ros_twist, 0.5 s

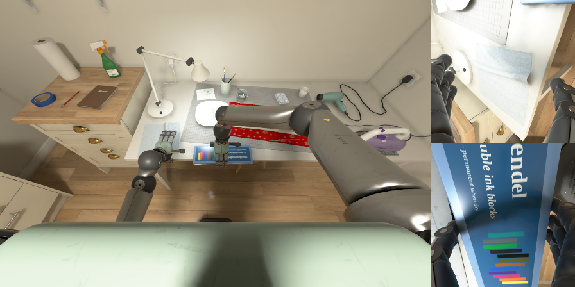R 532 -29 766, 5 -1 -100, -100 -2 -5, 113, tips 0 -66 145, 23 64 147, 0 64 148, -23 64 148. L 516 227 873, 71 1 -71, -71 0 -71, 126, tips 0 74 145, 23 -72 147, 0 -72 147, -23 -72 146. Base. Head 0 56. Camera 126 1 1482, 56 0 -83, 0 -100 0

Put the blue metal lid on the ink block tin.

right_twist: {linear: {x: -0.007, y: 0.001, z: 0.000}, angular: {x: 0.00, y: 0.00, z: 0.00}}
right_gripper: {position: 0.097}
right_thumb: {thumb_x: 0.000, thumb_y: -0.012, thumb_z: -0.001}
right_index: {index_x: 0.000, index_y: 0.007, index_z: 0.000}
right_middle: {middle_x: 0.000, middle_y: 0.004, middle_z: 0.000}
right_ring: {ring_x: 0.000, ring_y: 0.005, ring_z: 0.001}
left_twist: {linear: {x: 0.000, y: 0.000, z: 0.000}, angular: {x: 0.00, y: 0.00, z: 0.00}}
left_gripper: {position: 0.123}
left_thumb: {thumb_x: 0.000, thumb_y: -0.008, thumb_z: 0.000}
left_index: {index_x: 0.000, index_y: 0.008, index_z: 0.000}
left_middle: {middle_x: 0.000, middle_y: 0.006, middle_z: 0.000}
left_ring: {ring_x: 0.000, ring_y: 0.008, ring_z: 0.000}
cmd_vel: {linear: {x: 0.000, y: 0.000}, angular: {z: 0.000}}
head: {pan: 0.00, tilt: 0.00}
